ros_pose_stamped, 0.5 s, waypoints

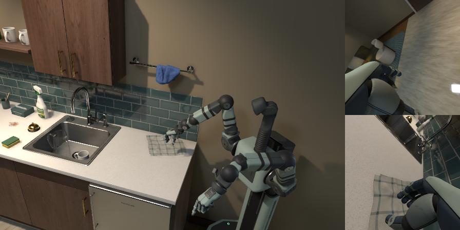R 384 -461 1033, 0 0 -100, 49 -87 0, 34, tips 13 16 104, 17 62 105, 3 63 105, -11 63 102. L 601 212 1193, 0 0 -100, -100 0 0, 61, tips 13 11 103, 13 -89 104, 6 -37 62, -8 -33 56. Camera 1137 791 2086, -45 -74 -50, -87 48 7
right_pose: {position: {x: 0.3838, y: -0.4605, z: 1.0331}, orientation: {x: 0.967, y: 0.254, z: 0.001, w: 0.001}}
right_gripper: {position: 0.0344}
right_thumb: {thumb_x: 0.0127, thumb_y: 0.0157, thumb_z: 0.1042}
right_index: {index_x: 0.0174, index_y: 0.0625, index_z: 0.1051}
right_middle: {middle_x: 0.0032, middle_y: 0.0630, middle_z: 0.1048}
right_ring: {ring_x: -0.0106, ring_y: 0.0632, ring_z: 0.1019}
left_pose: {position: {x: 0.6009, y: 0.2124, z: 1.1931}, orientation: {x: 0.707, y: -0.707, z: -0.001, w: 0.000}}
left_gripper: {position: 0.0608}
left_thumb: {thumb_x: 0.0127, thumb_y: 0.0106, thumb_z: 0.1032}
left_index: {index_x: 0.0131, index_y: -0.0888, index_z: 0.1039}
left_middle: {middle_x: 0.0055, middle_y: -0.0368, middle_z: 0.0625}
left_ring: {ring_x: -0.0085, ring_y: -0.0335, ring_z: 0.0560}

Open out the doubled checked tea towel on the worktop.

right_pose: {position: {x: 0.3813, y: -0.4780, z: 0.9661}, orientation: {x: 0.857, y: 0.515, z: 0.002, w: 0.000}}
right_gripper: {position: 0.0349}
right_thumb: {thumb_x: 0.0129, thumb_y: 0.0151, thumb_z: 0.1041}
right_index: {index_x: 0.0173, index_y: 0.0622, index_z: 0.1049}
right_middle: {middle_x: 0.0033, middle_y: 0.0630, middle_z: 0.1047}
right_ring: {ring_x: -0.0106, ring_y: 0.0634, ring_z: 0.1019}
left_pose: {position: {x: 0.6010, y: 0.2119, z: 1.1930}, orientation: {x: 0.707, y: -0.707, z: -0.001, w: 0.000}}
left_gripper: {position: 0.0607}
left_thumb: {thumb_x: 0.0126, thumb_y: 0.0103, thumb_z: 0.1033}
left_index: {index_x: 0.0138, index_y: -0.0890, index_z: 0.1043}
left_middle: {middle_x: 0.0055, middle_y: -0.0367, middle_z: 0.0624}
left_ring: {ring_x: -0.0082, ring_y: -0.0332, ring_z: 0.0566}
